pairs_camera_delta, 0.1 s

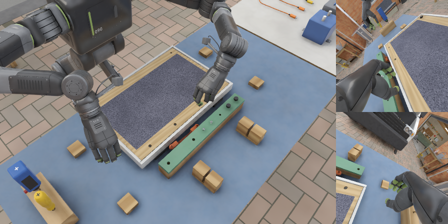R -168 110 822, 1 60 80, 51 68 -52, 30, tips 15 25 124, 21 69 125, 4 70 125, -13 70 121, -28 72 109. L 134 -53 1028, -1 61 80, 70 -56 44, 30, tips 15 -25 125, 24 -69 125, 7 -70 125, -10 -40 66, -22 -39 60. Base. Camera 904, 0 -60 -80

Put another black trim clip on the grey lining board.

R: position x=+0 y=+0 z=+0 rotation rx=+0.1 ry=+0.0 rz=+0.0 thumb thumb_x=+0 thumb_y=+0 thumb_z=+0 index index_x=+0 index_y=+0 index_z=+0 middle middle_x=+0 middle_y=+0 middle_z=+0 ring ring_x=+0 ring_y=+0 ring_z=+0 little little_x=+0 little_y=+0 little_z=+0 | L: position x=+59 y=-1 z=+1 rotation rx=+0.1 ry=+2.2 rz=+2.1 grip=+1 thumb thumb_x=-1 thumb_y=+0 thumb_z=+0 index index_x=+0 index_y=+0 index_z=+0 ring ring_x=+0 ring_y=+0 ring_z=+0 little little_x=+0 little_y=+0 little_z=+0 | base forward=+0 left=+0 turn_left=+0.0
